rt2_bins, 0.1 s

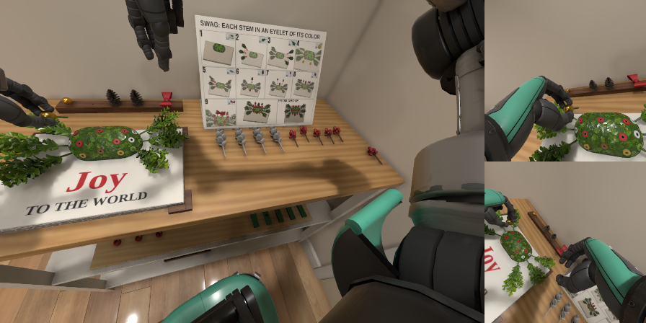R 511 -82 1054, 9 2 -100, 98 16 9, 21, tips 15 29 124, 24 65 125, 6 65 125, -10 40 66, -21 39 60. L 600 135 930, 47 -28 -84, -88 -19 -43, 11, tips 15 -32 124, 24 -57 125, 6 -58 125, -10 -43 56, -22 -42 51. Base. Head -30 36. Camera 194 -44 1161, 51 -40 -76, -48 -87 14

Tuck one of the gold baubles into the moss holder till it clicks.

0 128 128 128 128 128 128 198 128 128 128 128 128 128 128 128 128 128 128 128 128 128 128 119 129 123 120 121 138 254 128 128 128 128 128 128 128 128 128 128 128 128 128 128 128 128 128 128 128 128
